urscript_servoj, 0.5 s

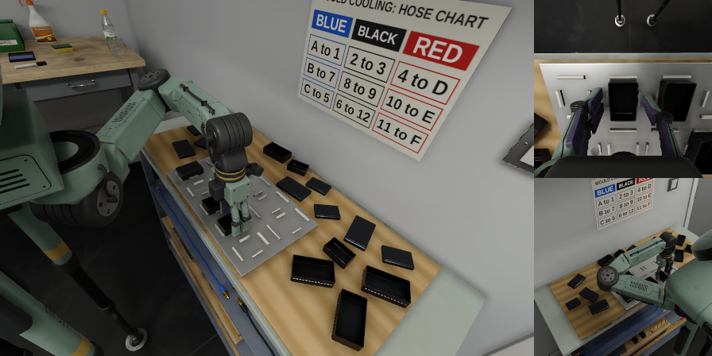R joints -49 99 70 140 -111 -95 86, 490 -117 901, 0 -1 -100, 1 100 -1, 64. Torso joints 613. Base. Camera 280 -469 1392, 51 57 -65, 78 -62 7
servoj([-0.8480, 1.7334, 1.2215, 2.4497, -1.9445, -1.6562, 1.4991])
rq_move(119)
set_torso([0.613])
set_base([0.000, 0.000, 0.0000])

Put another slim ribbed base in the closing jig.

servoj([-0.6639, 1.7745, 1.1881, 2.2974, -1.9763, -1.7056, 1.6447])
